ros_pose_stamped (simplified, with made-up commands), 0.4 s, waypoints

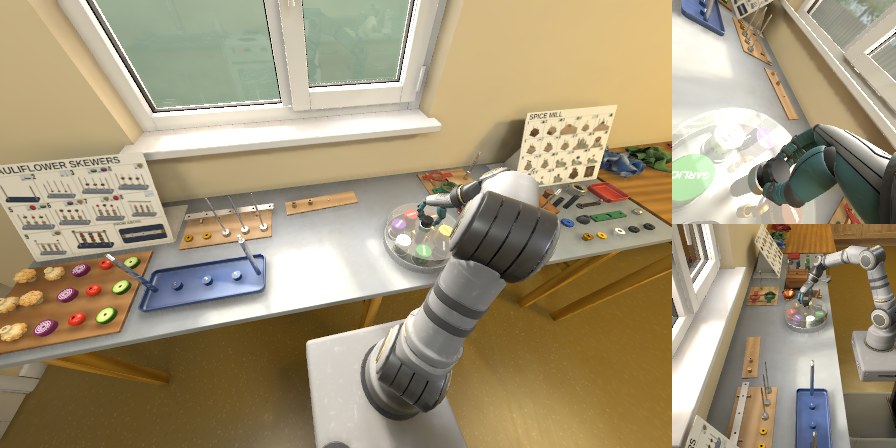R 412 -228 124, 0 -1 -100, 84 55 0, 26, tips 12 18 105, 17 58 105, 3 56 105. Base. Camera 15 142 635, 64 -13 -75, -20 -98 0
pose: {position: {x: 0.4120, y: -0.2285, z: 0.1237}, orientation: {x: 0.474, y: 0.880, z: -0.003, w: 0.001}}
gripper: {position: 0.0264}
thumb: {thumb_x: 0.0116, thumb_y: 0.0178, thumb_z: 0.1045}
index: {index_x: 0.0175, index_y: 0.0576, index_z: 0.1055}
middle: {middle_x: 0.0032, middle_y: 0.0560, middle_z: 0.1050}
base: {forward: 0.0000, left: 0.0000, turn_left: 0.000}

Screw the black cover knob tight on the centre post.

pose: {position: {x: 0.4105, y: -0.2282, z: 0.1234}, orientation: {x: 0.799, y: 0.601, z: -0.003, w: 0.000}}
gripper: {position: 0.0112}
thumb: {thumb_x: 0.0157, thumb_y: 0.0437, thumb_z: 0.0965}
index: {index_x: 0.0167, index_y: 0.0408, index_z: 0.0997}
middle: {middle_x: 0.0036, middle_y: 0.0493, middle_z: 0.1022}
